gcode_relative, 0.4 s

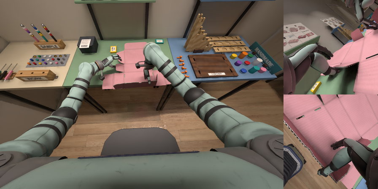R 482 -60 40, -55 -10 -83, 82 15 -56, 81, tips 13 -7 103, 18 89 104, 3 88 105. L 628 137 53, 43 -55 -72, -44 57 -70, 40, tips 12 -13 105, 18 -65 105, 4 -65 106. Base. Camera 123 -2 546, 45 -3 -89, -4 -100 1

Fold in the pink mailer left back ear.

T1 M100 (middle) 0.9 -0.8 0.5
T2 G91 G1 X0.0 Y0.0 Z0.0 A0.0 B0.0 C0.0 S38.7
T2 M100 (thumb) 1.1 -0.6 -1.0
